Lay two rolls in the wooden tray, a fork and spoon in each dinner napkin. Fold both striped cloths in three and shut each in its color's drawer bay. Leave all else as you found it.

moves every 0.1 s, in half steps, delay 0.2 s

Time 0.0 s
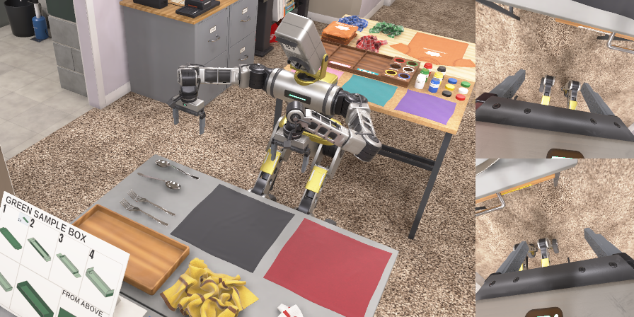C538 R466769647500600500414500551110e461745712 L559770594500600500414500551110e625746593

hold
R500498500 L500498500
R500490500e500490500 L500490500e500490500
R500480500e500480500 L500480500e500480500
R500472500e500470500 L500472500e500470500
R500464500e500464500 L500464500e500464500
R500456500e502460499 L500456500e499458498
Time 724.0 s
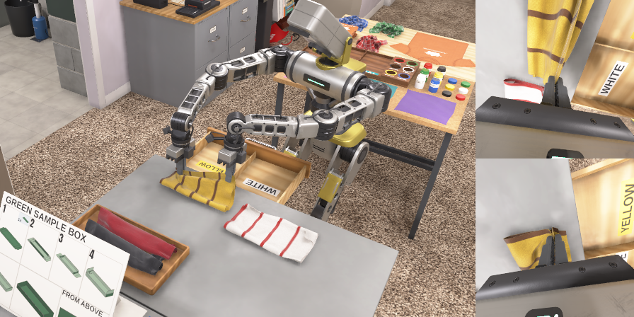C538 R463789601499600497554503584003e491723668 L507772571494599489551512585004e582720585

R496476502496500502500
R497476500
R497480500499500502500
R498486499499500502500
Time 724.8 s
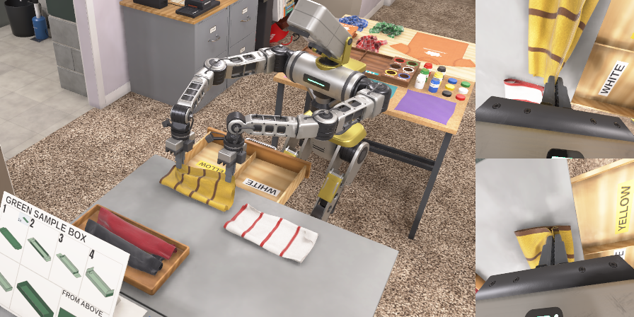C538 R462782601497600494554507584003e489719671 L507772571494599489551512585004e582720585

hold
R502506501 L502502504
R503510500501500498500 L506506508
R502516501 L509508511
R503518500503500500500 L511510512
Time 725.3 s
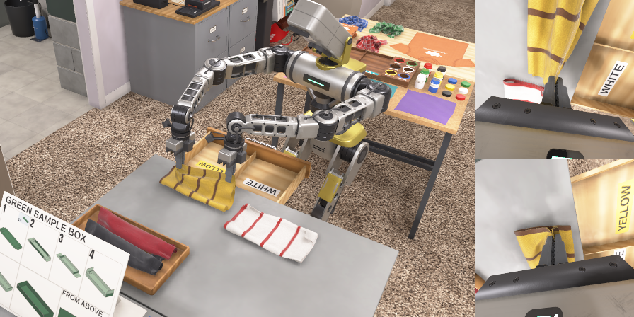C538 R462783601497600495554506584003e489720671 L507772572494599489551513585004e583721584

R503520500504500498500 L512512513
R503520500 L511510515
R500516500501500498500 L509508511
R500512500 L506506508
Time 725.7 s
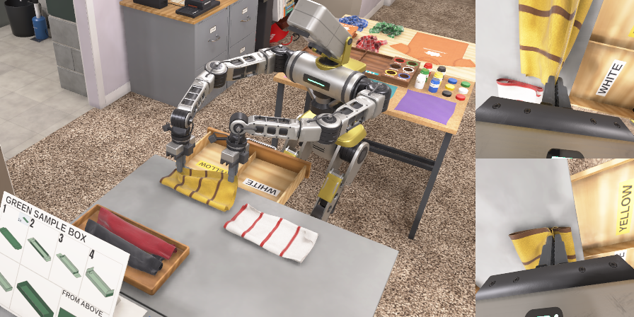C538 R462787601498600497554504584003e490722669 L510775575494599489551513585004e585722581

L505504504
hold
R500502500 L500500500
hold
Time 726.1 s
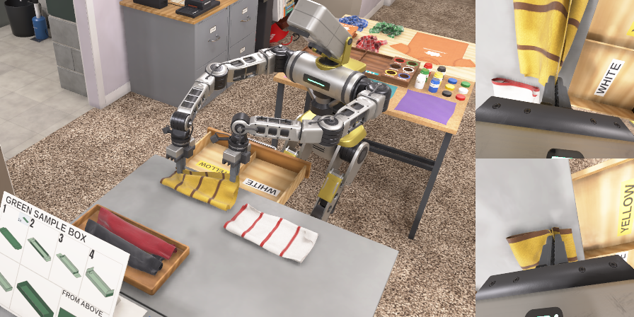C538 R462788601498600497554503584003e491723668 L511775576494599489551513585004e586723581

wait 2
R500504500
hold
R500504500
hold
R502504501
R503506503
R505504507
R507504514
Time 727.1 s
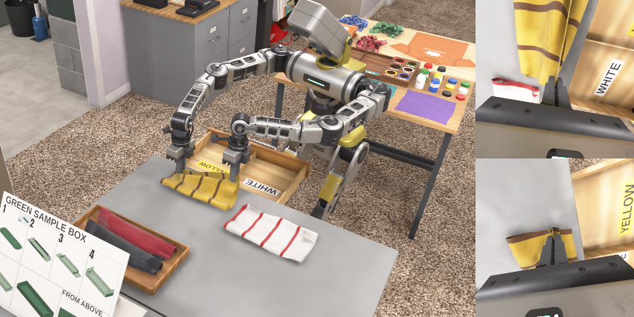C538 R463789601498600497554503584003e490723669 L511775576494599489551513585004e586723581

R508504518
R510504519
R511506518
R511506518
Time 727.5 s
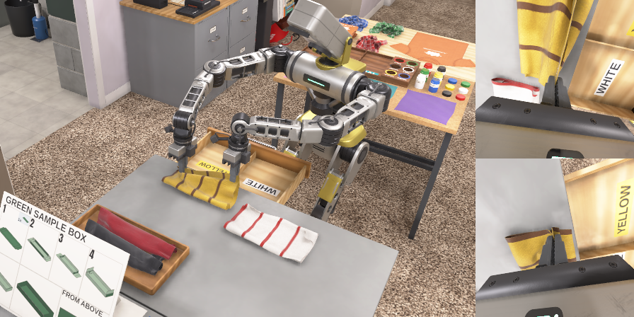C538 R465789604498600497554504584003e488722673 L511775576494599489551512585004e586723581

R510504519
R510506519
R508506518
R508504515
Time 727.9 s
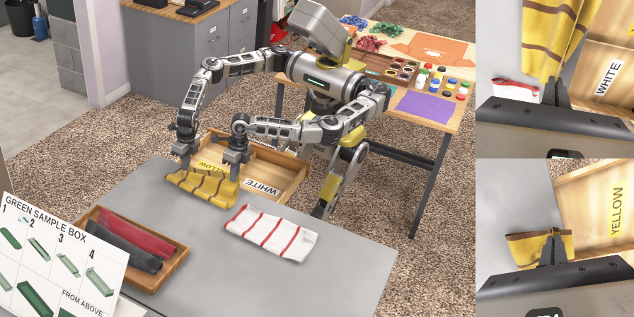C538 R467789608498600497554504584003e486721678 L511775576494599489551512585004e586723581

R505506512
hold
hold
R500506503
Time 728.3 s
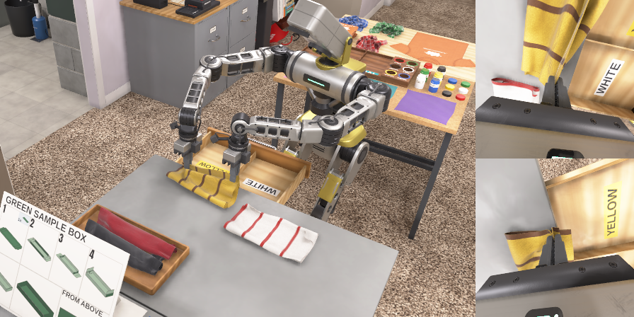C538 R468789610498600497554504584003e485721681 L511775576494599489551512585004e586723581

hold
R500506503501500498505
R500504506
R502504507502500501512
R505502510
R506500511500500500512
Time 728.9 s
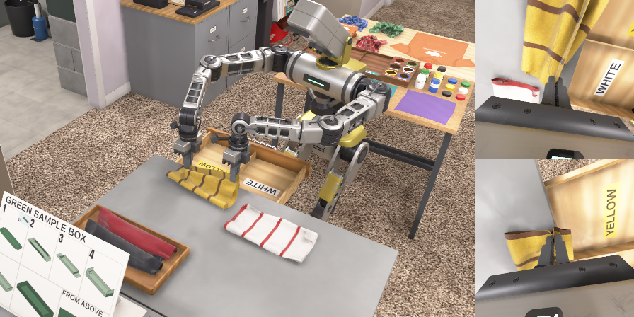C538 R468789610499600497554503584017e484721681 L511775576494599489551512585004e586723581

R508500512
R508498509500500500512
R508496509499500502500
R508496509496500502505
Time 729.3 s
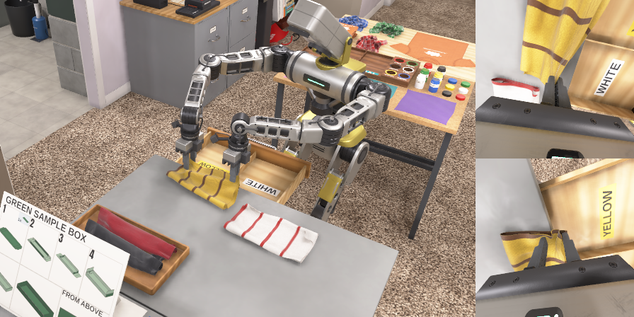C538 R470789612498600497554504584041e483720684 L511775576494599489551512585004e586723581

R505500507490500505500
R504502501484500510500
R504504501477502514500
R503506500474500515500
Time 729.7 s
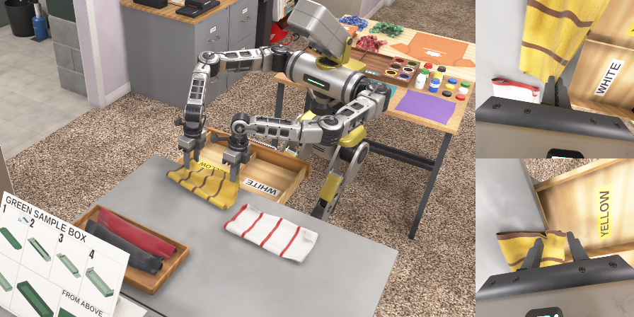C538 R471789614495600492554510584047e482720690 L511775576494599489551512585004e586723581

R501506498474500515500
R501506498473500516500
R500506500473500516500
R502506501473500516500
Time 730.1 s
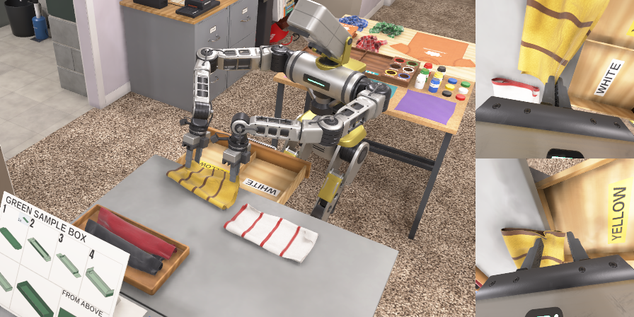C538 R472790614483595473552532579047e480721700 L511775576494599489551512585004e586723581

R501506498473500516500
R501504498473500516503
R500504497473500516500
R500502497473500516496
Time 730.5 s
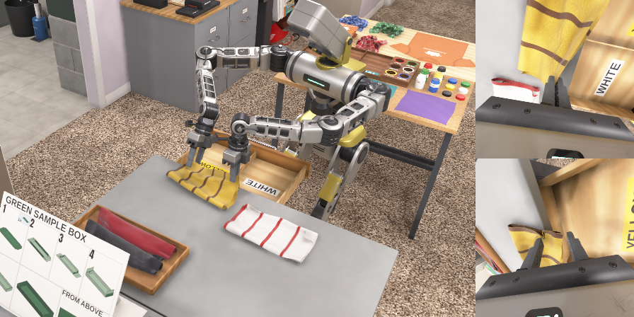C538 R472791614472584454546554570047e480724709 L511775576494599489551512585004e586723581

R500502497473500516500
R498502496476500516500
R500502497487500509500e506528518
R501500498495498503500e507530514
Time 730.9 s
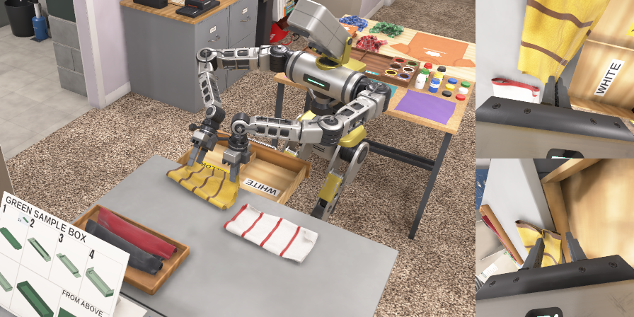C538 R472791613463569438539572557043e481730714 L511775576494599489551512585004e586723581

Re508534515
Re509536513
Re511536512
Re512538510
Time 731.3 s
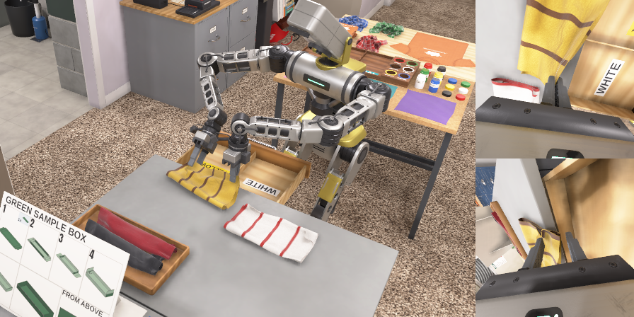C538 R472791613461565435536576554043e482737717 L511775576494599489551512585004e586723581

Re513538509
Re515538507
Re518542507
Re519542506
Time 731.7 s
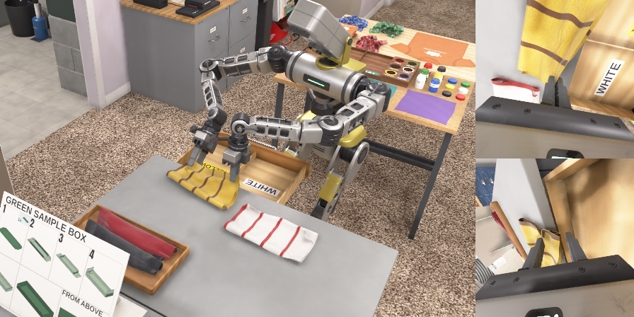C538 R472791613461565435536576554043e485746720 L511775576494599489551512585004e586723581

Re520542504
R498500499499500502497e521542503
R498500499490502505500e523538510
R501500496480500511500e540554518
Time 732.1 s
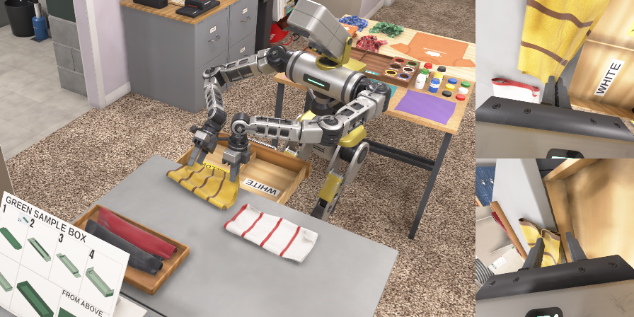C538 R472792613461565435536576554042e490755721 L511775576494599489551512585004e586723581

R500500497482500511500e547562516
Re541554504
Re535544496
Re536540492
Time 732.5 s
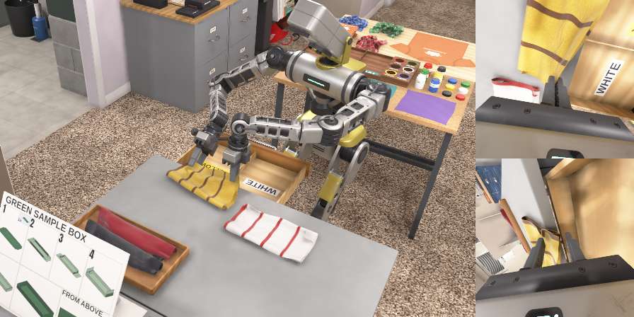C538 R472792612457556429531583546040e498766723 L511775576494599489551512585004e586723581

Re538540490
R501500498500500500503e544546485
R506492487493496505500e584574464
R501496493489500506500e628592450
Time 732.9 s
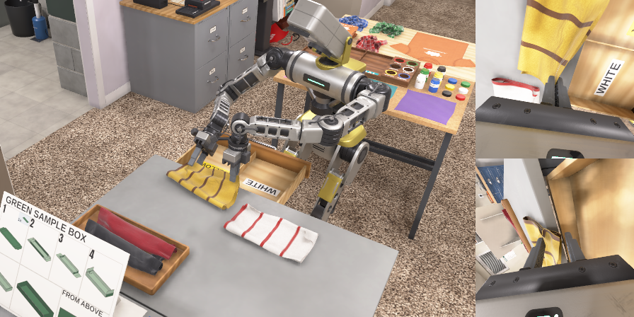C538 R472792612457556429531583546040e507776721 L511775576494599489551512585004e586723581

R495508509493504505495e604560463
R495508509e543520487
Re508504497
hold
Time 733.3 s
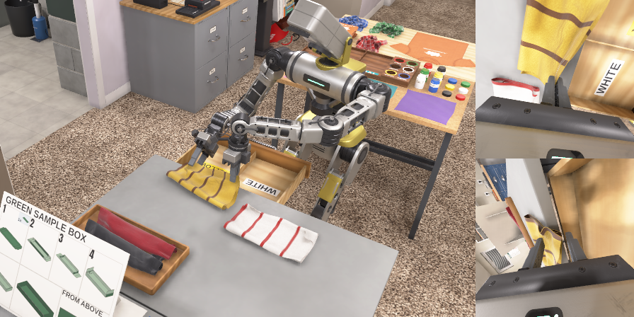C538 R472792612456551426529586542038e526788714 L511775576494599489551512585004e586723581

hold
hold
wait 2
R500498500500500500490
R500496500500500500490
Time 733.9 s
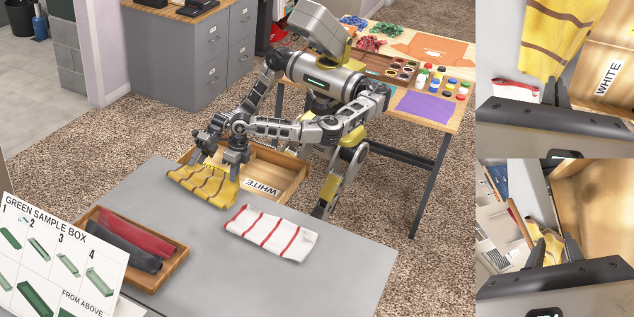C538 R472792612455550426529586542038e526788714 L511775576494599489551512585004e586723581

R498494499500500500495
R498494499500500500490
R500494500500500500490
R500494500500500500491
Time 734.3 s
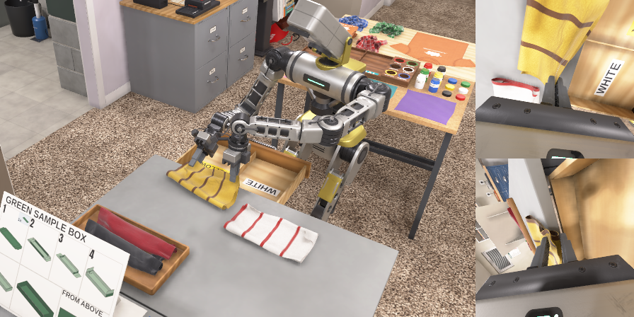C538 R472791612455550426529586542018e525788714 L511775576494599489551512585004e586723581

R498496499
R498496499500500500494
R498496499500500500494
R500500500
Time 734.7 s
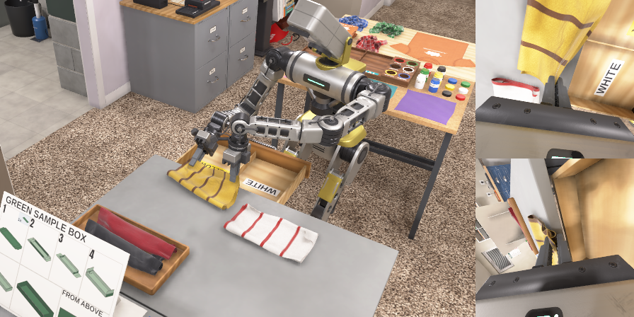C538 R472789612455550426528587541004e525788713 L511775576494599489551512585004e586723581

hold
hold
hold
hold
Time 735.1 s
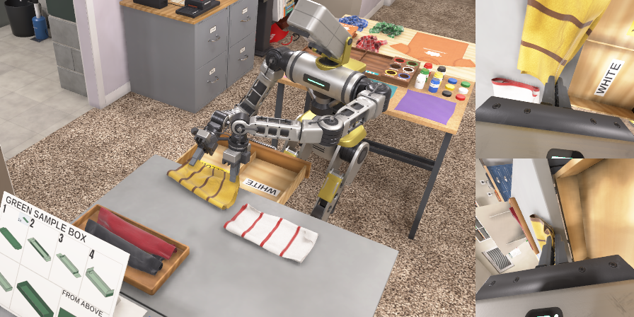C538 R472789612455550426528586541004e524788713 L511775576494599489551512585004e586723581

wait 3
R497496500504500495500 L498498499
R497488500511502491500 L498496499500502500500
R494478500516502487500 L500492500500504500500
R496470499519502484500 L500490500500504500500
R496466499520504483500 L498486499500504500500
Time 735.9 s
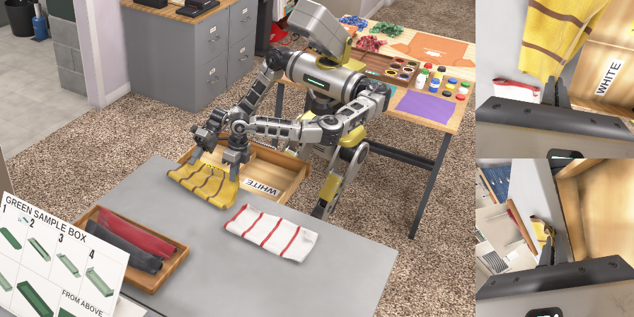C538 R471786612458558430534582547004e520786710 L511774576494599489552512584004e586723581

R496464499520504483500e450466454 L498484499498506499500
R496462499520504483500e441454462 L498480499498506499500
R496460499522504484500e438446465 L498478499500506500500
R496458499522504484500e442442460 L498476499500506500500
